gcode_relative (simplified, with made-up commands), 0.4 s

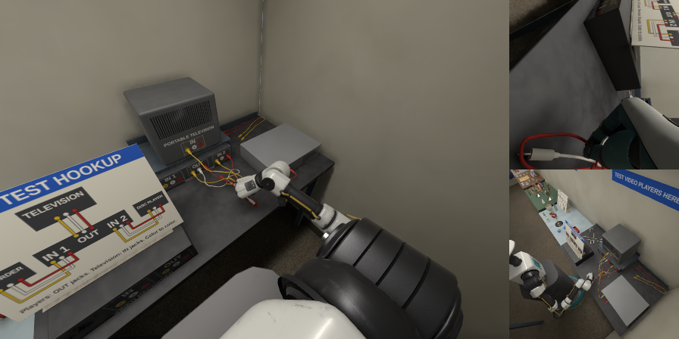R 436 -289 56, 52 -10 -85, 19 98 0, 0, tips 15 43 125, 17 52 126, 7 45 63, -10 43 56, -22 42 51. Base. Head -38 45. Camera 66 -55 668, 53 -43 -73, -62 -79 1

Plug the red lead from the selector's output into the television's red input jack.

G91 G1 X-7.3 Y2.7 Z5.6
